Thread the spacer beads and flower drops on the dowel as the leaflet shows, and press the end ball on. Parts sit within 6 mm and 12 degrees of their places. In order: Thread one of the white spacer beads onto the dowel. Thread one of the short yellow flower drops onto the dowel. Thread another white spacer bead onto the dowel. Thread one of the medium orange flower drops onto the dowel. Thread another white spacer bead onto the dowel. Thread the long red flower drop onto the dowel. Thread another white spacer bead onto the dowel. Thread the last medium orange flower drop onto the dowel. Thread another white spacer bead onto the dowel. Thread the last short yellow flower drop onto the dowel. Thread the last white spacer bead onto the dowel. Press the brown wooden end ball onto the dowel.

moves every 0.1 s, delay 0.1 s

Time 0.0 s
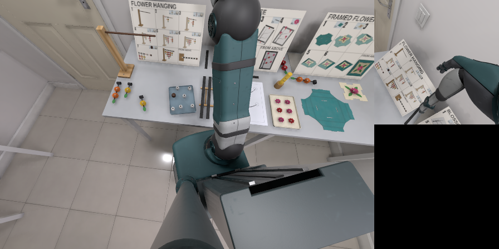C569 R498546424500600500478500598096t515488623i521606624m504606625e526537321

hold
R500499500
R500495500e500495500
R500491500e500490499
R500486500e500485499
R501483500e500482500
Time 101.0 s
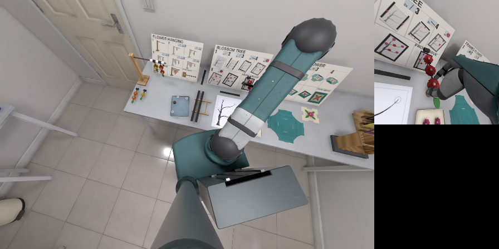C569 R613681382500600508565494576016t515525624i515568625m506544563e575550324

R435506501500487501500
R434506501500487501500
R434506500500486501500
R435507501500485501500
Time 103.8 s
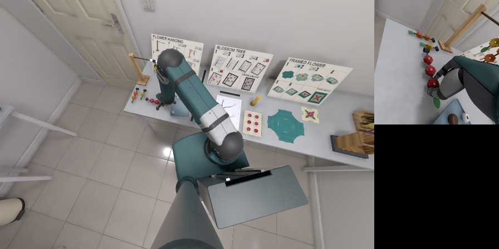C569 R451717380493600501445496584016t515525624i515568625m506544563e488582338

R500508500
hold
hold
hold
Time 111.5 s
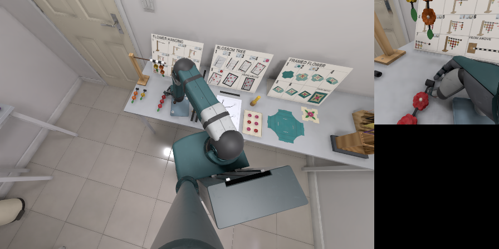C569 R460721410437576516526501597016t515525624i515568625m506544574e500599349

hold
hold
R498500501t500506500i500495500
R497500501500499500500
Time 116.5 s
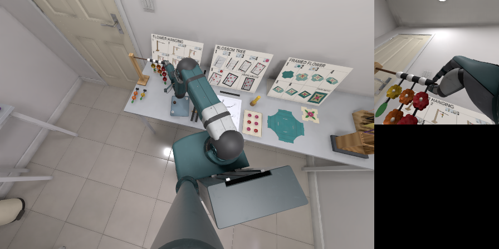C569 R463662429452515586505402520004t516533624i516560625m507544563e503599351

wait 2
R501500501t501506499i501496499
Rt500501500i500499500
R501500501t500499500i500502500
R502500501t500497500i500503500
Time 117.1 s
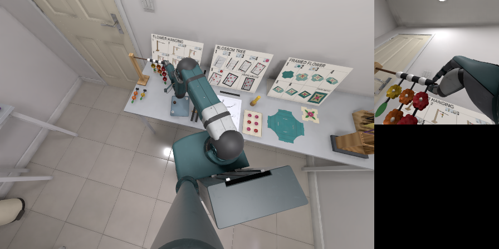C569 R464662429452515586505402520005t516532625i516560625m507544563e503599351

R505500500500501500500t500494500i500506500m500500501
R509501497500502499500t499494500i499507500m500500504
R515504491498503496500i499505500m500500506
R520508484496505491500m500500506
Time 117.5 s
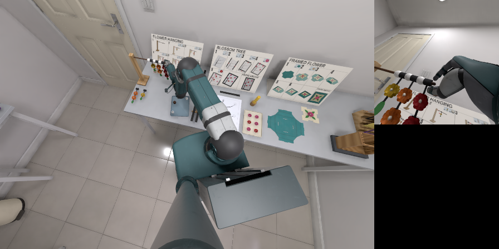C569 R466662428454516587504402520015t515526625i516567625m507544566e505598351

R515517475492507480500m500501504
R508527467489506470500m500501503
R504532463487504464500m500500502
R504535462487501462500m499500502
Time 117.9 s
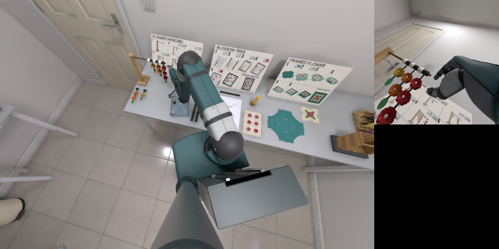C569 R472670419468536588480407531017t515525625i515569625m507545571e504590350

R504535462487498462500t500501500
R503535462487494462500m500500502
R503535462488491462500
R504536463489489463500
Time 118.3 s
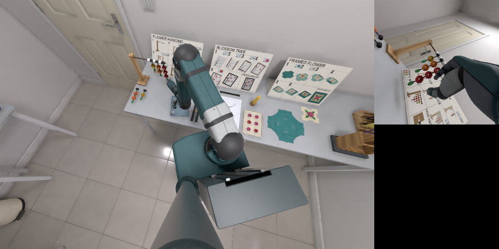C569 R475686402495563578434439545016t515525625i515569625m506544573e501580346

R505537467489487465500m500499501
R506538473489486468500
R506535489492490478500
R506530504495496488500
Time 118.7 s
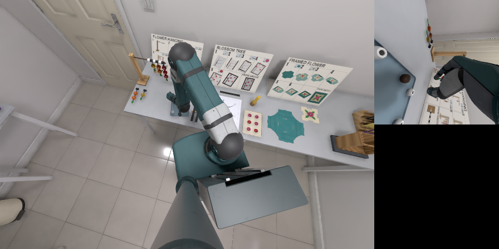C569 R479705387518571568406492533015t515526625i515569625m506543574e498579344

R505521510
R503512508499501499500
R501504504
hold
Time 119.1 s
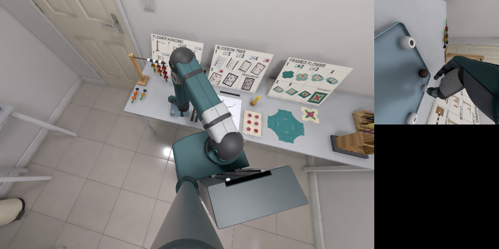C569 R480713390523572566405500532015t515526625i515569625m506543574e498584346

hold
R500500500
hold
hold
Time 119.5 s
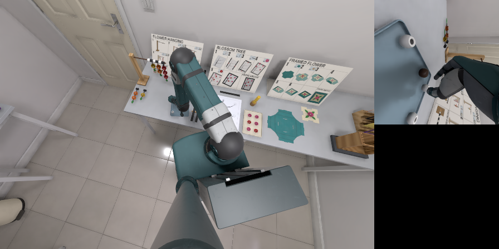C569 R481713390523572566406500533015t515526625i515569625m506543574e498584346

R500501502
R501504504
R503508507500501500500
R504511510500502500500
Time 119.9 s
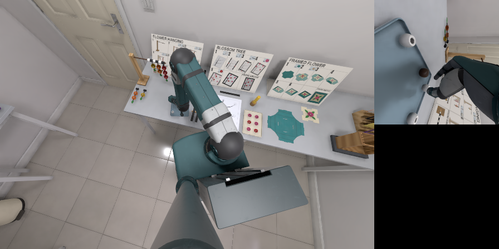C569 R481714391523572566406500533015t515526625i515569625m506543574e499585346

R505512511500502500500
R505511511500502500500
R503509508
R501505505500501500500
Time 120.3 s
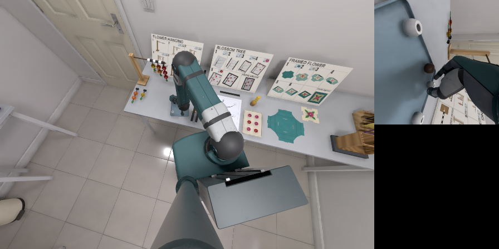C569 R483719396525572565407500536015t515526625i515569625m506543574e500591348

R501502502
hold
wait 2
Rt500505500i500496500
R500501500
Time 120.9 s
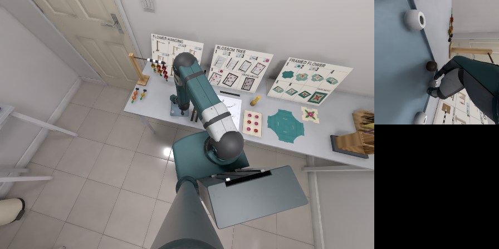C569 R483720397525572565407500536015t515526625i515569625m506543574e501591349

Rt500505500i500496500
Rt500505500i500496500
Rt500502500i500496500
Rt500503499i500497499m500500499
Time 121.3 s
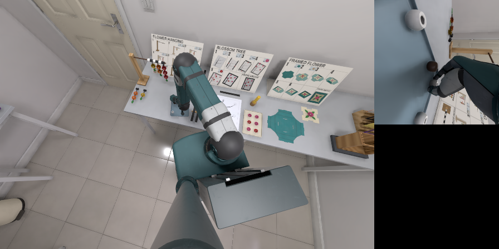C569 R483720397525572565407500536008t515531625i515565626m506543574e501592349

Rt501504499i501496499m500500497
Rt501507498i501495499
Rm500500497
Rm500500497
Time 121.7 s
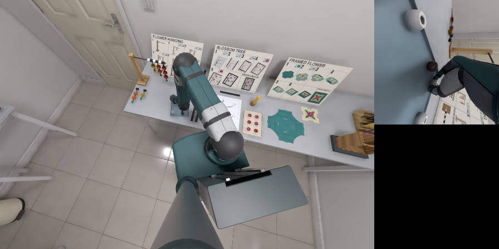C569 R483720397525572565407500536007t515531624i516564626m507543572e501592349

Rt500506499i501494499m500500497
Rm500500497
Rt500505499
Ri500496499
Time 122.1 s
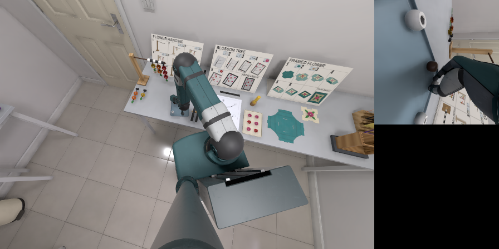C569 R483720397525572565407500536004t515534624i516562625m507543568e501592349

hold
hold
Rt500502500i500498500
Rt500501500i501500500
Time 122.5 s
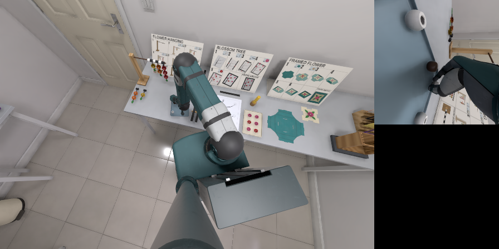C569 R483720397525572565407500536004t515534624i516562625m507543567e501592349

Rt500498500i500502500
Rt500496500i500504500
Rt500492500i500506500m500500502
R499500499i500504500
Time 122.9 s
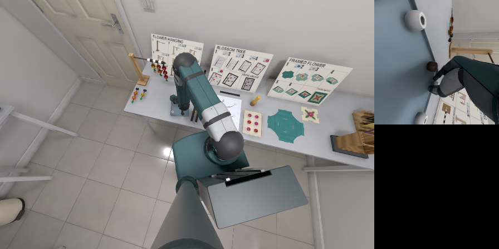C569 R483720397525572565407500536008t515531624i516565626m507543567e501592349

Ri499502500m500500502
R500499500m500500505
hold
R500500500m500500502
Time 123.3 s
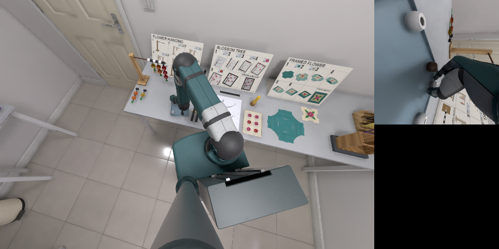C569 R483720397525572565407500536015t515525624i515568626m507543572e501592349

Rm499500502
hold
R500499499500500500500
R499497498
R498495495500499500500
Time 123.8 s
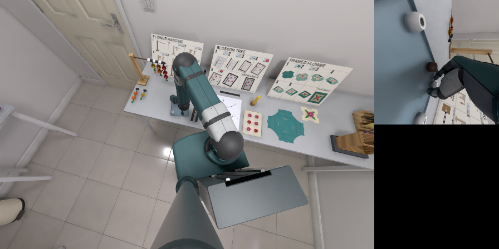C569 R483720396525572565407500536015t515525624i515568626m506543574e500591349

R497491492
R496488490500498500500
R496487489500498500500
R497490490500498500500
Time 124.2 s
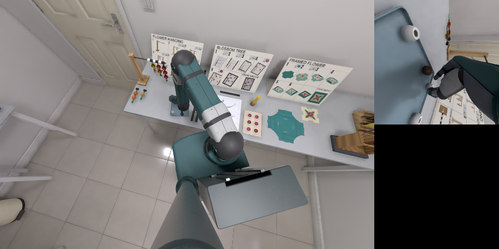C569 R481716393524572566406500534015t515525624i515568626m506543574e499588347

R498493493
R499497496
hold
R500499500
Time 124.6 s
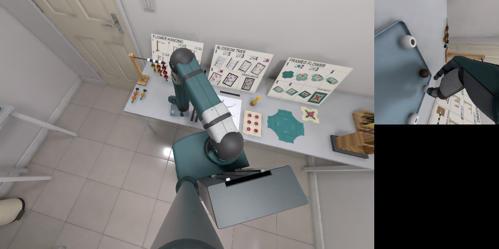C569 R480713390523572566406500533015t515525624i515568626m506543574e498584346

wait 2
R501502502
R501504504
R502507507500501500500
R504509510500502500500
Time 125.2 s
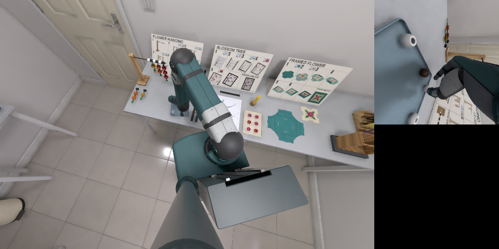C569 R481714391523572566406500533015t515525624i515568626m506543574e499585346

R505511511500502500500
R505511511500502500500
R503509508
R502506505500501500500
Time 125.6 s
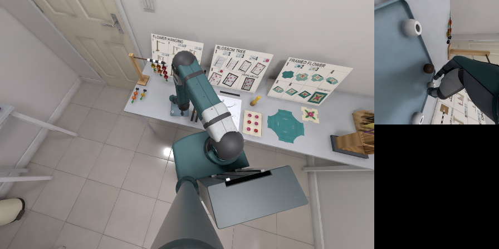C569 R483718395525572565407500536015t515525624i515568626m506543574e500590348

hold
hold
hold
R500501500t500505500i500494500
R501502501
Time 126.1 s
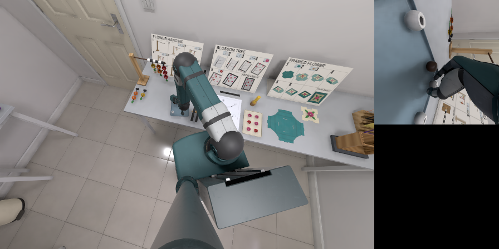C569 R483720397525572565407500536015t515525624i515568626m506543574e501591349

Rt500505500i500493500
Rt500505500i501493500
Ri501493500
Rt500503499i500496498
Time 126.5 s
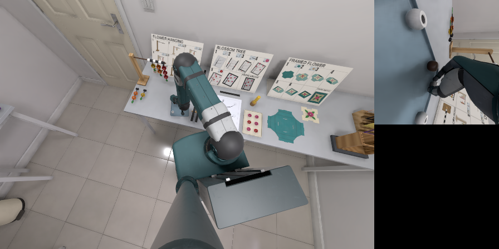C569 R483720397526572565407500537007t515530625i515562626m506543574e501592349

Rt501505498i501494497m500500497
hold
Rt500507499i500496500m501500497
Rt500503500i500498500m501500497
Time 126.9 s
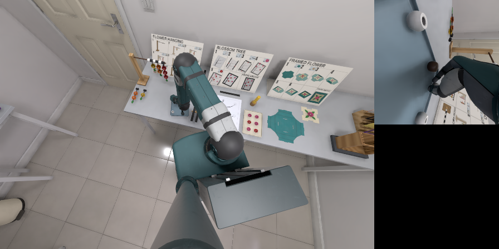C569 R483720397526572565407500537000t516534623i516555624m506543572e501592349

Ri500499500m500500498
R500499500t500497500i500502500m500500499
Rt499493501i499510501m500500502
Rt500490501i499513501m500499503
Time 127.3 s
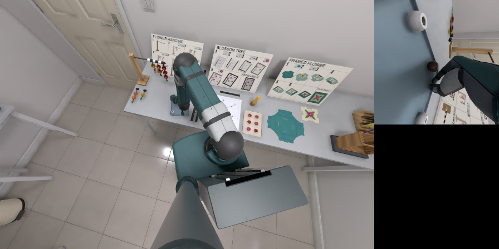C569 R483720397526572565407500537000t516535624i516555624m506543570e501592349

Rt500492501i499511501
Rt500495500m500500502
hold
Rm500501501
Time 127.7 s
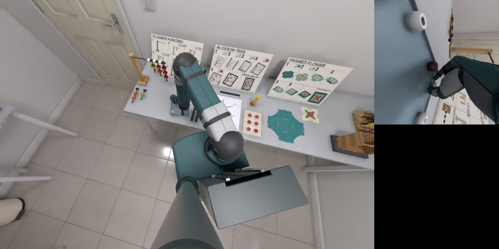C569 R483720397526572565407500537014t515526624i515568626m507543573e501592349

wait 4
R500499499
R500498498
R499497497
R498493494500499500500
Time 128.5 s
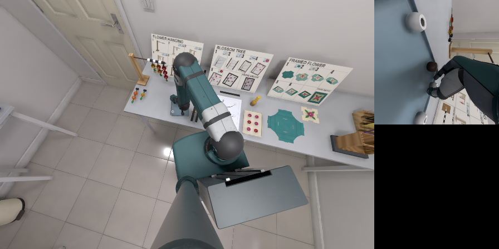C569 R483720396525572565407500536015t515526624i515568626m507543574e501591349

R497489490500498500500
R496488489500498500500
R496488489500498500500
R497491492
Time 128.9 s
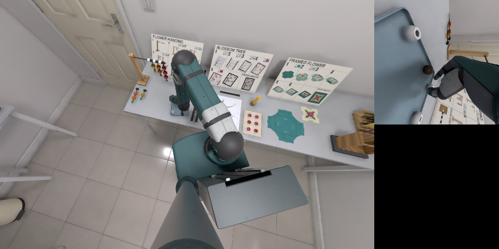C569 R482716393524572565406500534015t515526624i515568626m507543574e500587347

R498495495500499500500
R499498498
hold
hold
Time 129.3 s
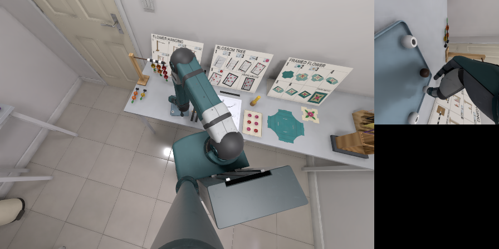C569 R481713390523572566406500533015t515526624i515568626m507543574e499584346

R499496497
R497491492500499500500
R494484485500497500500
R492478480500496500500
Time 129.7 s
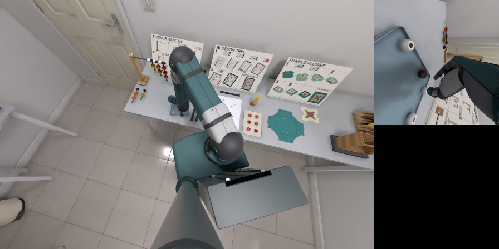C569 R480711388522572566405500532015t515526624i515568626m507543574e498582345

R492474478500496500500
R492476478500496500500
R494482484500497500500
R496489490500498500500
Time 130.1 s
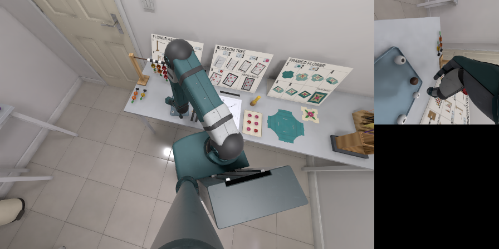C569 R476700379518572567403500526015t515526624i515568626m507543574e496572340

R498495496
hold
R500500500
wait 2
R501500502499502502500
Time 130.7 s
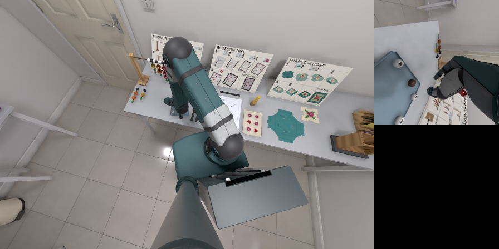C569 R475698377517572567403500525015t515526624i515568626m507543574e495569338

R503501504497506505500
R506502506494511509500
R509503509491516514500
R512504513488522519500
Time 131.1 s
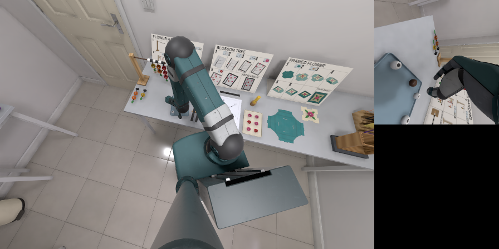C569 R477699379517578561407492536015t515526624i515568626m507543574e497570339

R515504515486526523500
R517505516486528526500
R518506517487529527500
R519507517487529527500
